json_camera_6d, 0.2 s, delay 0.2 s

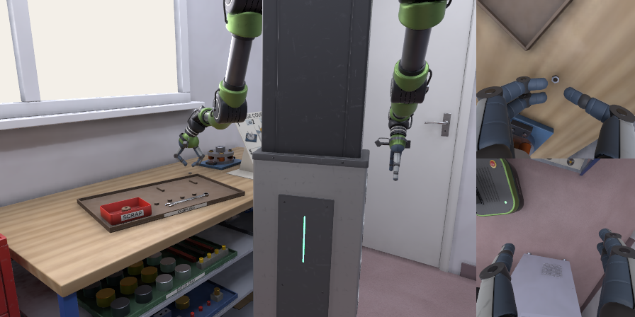R 631 55 1448, 1 97 23, 35 -22 91, 126, tips 0 -75 146, 12 74 147, -12 74 147. L -216 35 1610, 1 97 23, -99 -3 15, 22, tips 0 20 129, 12 -19 131, -12 -19 131. Base. Camera 436, -1 -97 -23
{"right": {"position": [0.631, 0.055, 1.448], "rotation": [-0.935, -0.072, 0.347, 0.355, -0.215, 0.910], "gripper": 0.126, "thumb": [0.000, -0.075, 0.146], "index": [0.012, 0.074, 0.147], "middle": [-0.012, 0.074, 0.147]}, "left": {"position": [-0.216, 0.035, 1.610], "rotation": [-0.157, 0.224, -0.962, -0.988, -0.028, 0.155], "gripper": 0.022, "thumb": [0.000, 0.020, 0.129], "index": [0.012, -0.019, 0.131], "middle": [-0.012, -0.019, 0.131]}, "base": [0.000, 0.000, 0.000]}

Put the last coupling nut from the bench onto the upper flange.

{"right": {"position": [0.631, 0.055, 1.449], "rotation": [-0.935, -0.072, 0.347, 0.354, -0.215, 0.910], "gripper": 0.126, "thumb": [0.000, -0.075, 0.146], "index": [0.012, 0.074, 0.147], "middle": [-0.012, 0.074, 0.147]}, "left": {"position": [-0.216, 0.064, 1.617], "rotation": [-0.098, 0.224, -0.970, -0.995, -0.014, 0.097], "gripper": 0.022, "thumb": [0.000, 0.020, 0.130], "index": [0.012, -0.019, 0.131], "middle": [-0.012, -0.019, 0.131]}, "base": [0.000, 0.000, 0.000]}
